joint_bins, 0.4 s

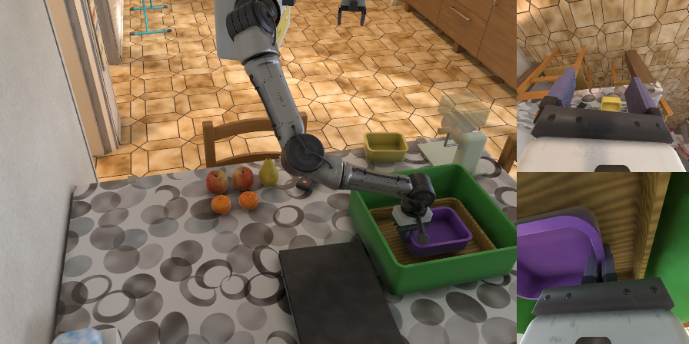R joints 32 38 -39 64 49 -78 77, 538 -413 68, 0 0 -100, -91 -41 0, 4. L joints 8 111 -43 127 88 -51 -56, 282 499 318, 0 0 -100, 99 10 0, 80. Torso joints 481. Camera 330 -1414 1083, -17 75 -64, 98 22 0

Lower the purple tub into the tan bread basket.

129 119 126 108 124 139 121 70 128 128 128 128 128 128 128 218 128
